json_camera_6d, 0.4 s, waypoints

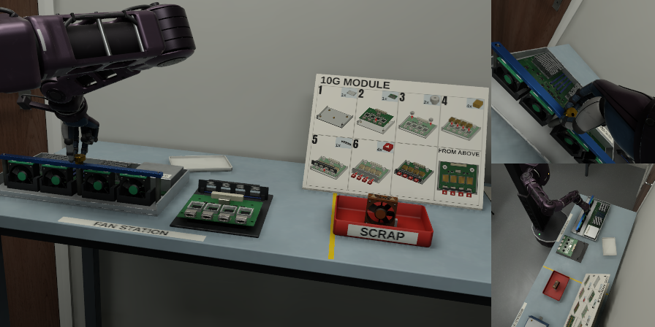R -369 -18 1116, -6 95 31, 4 -31 95, 17, tips 18 25 104, 21 51 105, 5 58 106, -8 36 47, -18 35 43. Base. Camera 447, 5 -95 -31
{"arm": {"position": [-0.369, -0.018, 1.116], "rotation": [-0.997, -0.073, 0.023, 0.045, -0.310, 0.950], "gripper": 0.017, "thumb": [0.018, 0.025, 0.104], "index": [0.021, 0.051, 0.105], "middle": [0.005, 0.058, 0.106], "ring": [-0.008, 0.036, 0.047], "little": [-0.018, 0.035, 0.043]}, "base": [0.000, 0.000, 0.000]}

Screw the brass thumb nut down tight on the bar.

{"arm": {"position": [-0.366, -0.017, 1.116], "rotation": [-0.997, -0.071, 0.031, 0.052, -0.309, 0.950], "gripper": 0.048, "thumb": [0.014, 0.010, 0.104], "index": [0.020, 0.073, 0.105], "middle": [0.005, 0.071, 0.105], "ring": [-0.008, 0.035, 0.052], "little": [-0.018, 0.033, 0.048]}, "base": [0.000, 0.001, 0.000]}
